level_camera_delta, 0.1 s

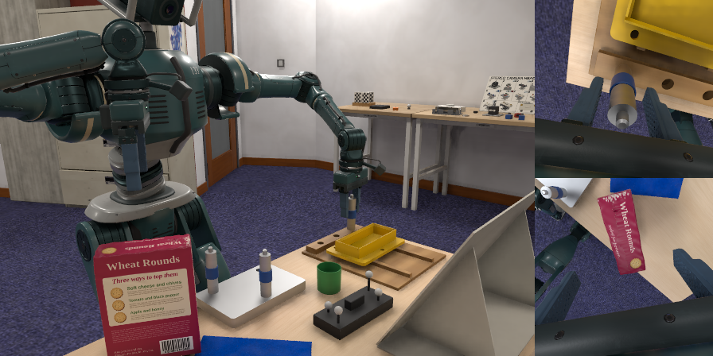R -218 177 710, 0 100 0, 18 0 -98, 110. L 228 433 1223, 0 100 0, -68 0 -73, 48. Base. Camera 1249, -1 26 97, 100 3 0

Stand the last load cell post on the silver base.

L500506499500500500500 B500500500
